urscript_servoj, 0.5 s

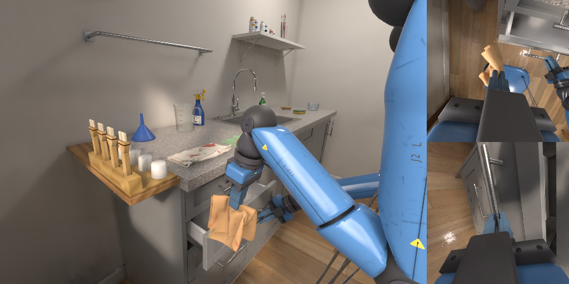R joints -21 -22 89 5 -19 -80, 396 -86 652, 68 29 -67, 70 1 71, 12. L joints -9 -17 142 -2 -114 9, 335 185 892, 21 0 -98, 2 -100 0, 3. Torso joints 649. Base. Camera 78 554 1199, 64 -70 -31, -73 -68 1
servoj([-0.3713, -0.3822, 1.5459, 0.0822, -0.3314, -1.3969]) # right
rq_move(223) # right
servoj([-0.1523, -0.2908, 2.4858, -0.0390, -1.9879, 0.1502]) # left
rq_move(246) # left
set_torso([0.649])
set_base([0.000, 0.000, 0.0000])

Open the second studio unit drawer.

servoj([-0.3717, -0.3927, 1.5478, 0.0860, -0.3360, -1.3954]) # right
rq_move(255) # right
servoj([-0.1555, -0.2899, 2.4864, -0.0406, -1.9895, 0.1526]) # left
rq_move(255) # left
set_base([0.000, 0.000, 0.0004])
